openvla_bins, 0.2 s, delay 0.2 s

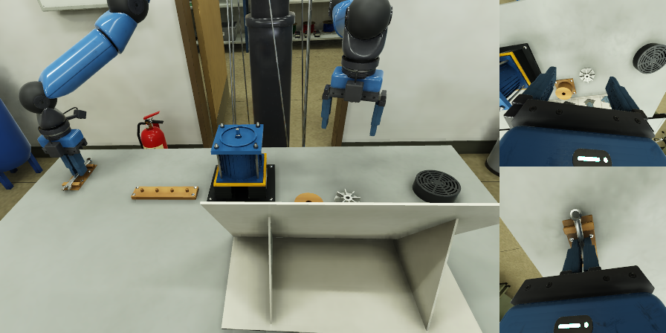R -489 9 838, 7 78 63, 99 0 -10, 10. L 223 -94 661, 6 78 63, 92 20 -33, 94. Camera 525, -6 -78 -63

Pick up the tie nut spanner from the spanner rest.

128 122 123 128 128 128 18 128 128 128 128 128 128 255
